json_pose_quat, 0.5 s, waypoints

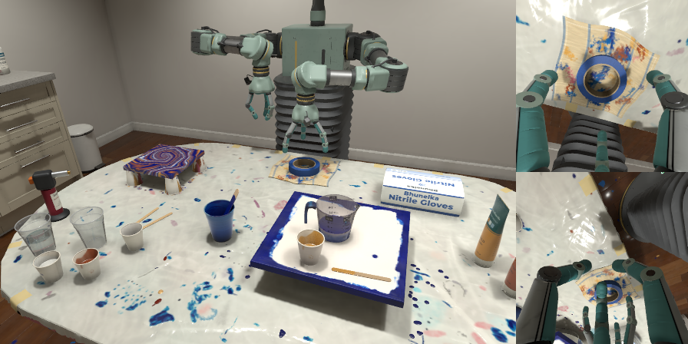R 443 -93 917, 0 0 -100, -51 86 0, 36, tips 0 -26 147, 22 13 147, -22 13 147. L 516 94 850, 0 0 -100, 76 -64 0, 140, tips 0 78 147, 68 -39 147, -68 -39 147. Camera 1600 403 1336, -80 -37 -47, -39 92 -4
{"right": {"position": [0.443, -0.093, 0.917], "rotation": [0.000, 0.266, -0.964, -0.001], "gripper": 0.036, "thumb": [0.000, -0.026, 0.147], "index": [0.022, 0.013, 0.147], "middle": [-0.022, 0.013, 0.147]}, "left": {"position": [0.516, 0.094, 0.850], "rotation": [0.001, 0.907, 0.422, 0.001], "gripper": 0.140, "thumb": [0.000, 0.078, 0.147], "index": [0.068, -0.039, 0.147], "middle": [-0.068, -0.039, 0.147]}}

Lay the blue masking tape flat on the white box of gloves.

{"left": {"position": [0.518, 0.095, 0.776], "gripper": 0.122, "thumb": [0.000, 0.075, 0.148], "index": [0.062, -0.036, 0.148], "middle": [-0.062, -0.036, 0.148]}}
